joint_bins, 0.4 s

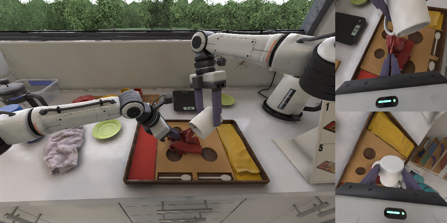R joints 106 13 -113 51 122 -109 103, 502 -172 141, -40 -12 -91, -84 -35 41, 76. L joints 82 25 -89 97 77 -53 7, 511 -59 48, 24 -53 -81, -92 -40 -2, 4. Torso joints 336. Base. Head -3 39. Camera 156 -5 466, 78 -4 -63, -5 -100 0

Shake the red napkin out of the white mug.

124 127 128 128 127 131 129 131 129 126 128 129 127 127 131 0 128 128 128 128 128 128
